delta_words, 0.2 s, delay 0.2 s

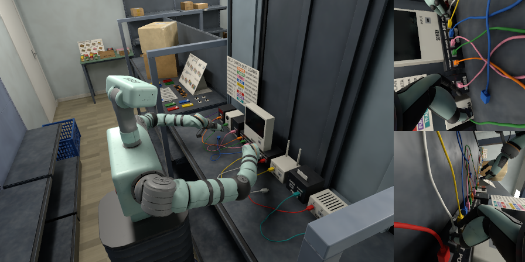R 274 837 1036, 64 72 27, -38 0 92, 3, tips 14 28 104, 13 50 105, 6 38 53. L 78 811 1277, 12 70 70, -99 0 17, 21, tips 13 -16 104, 13 -62 105, 6 -37 62. Base. Camera 882, -4 53 85, 100 7 0

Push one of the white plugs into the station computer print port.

R right 12 down 1 away 1 tipaway 0 close 3t503531484i506472484m500500500 L right 1 down 1 away 1 tipaway 0 close 1t500500500m500500500 B500500500
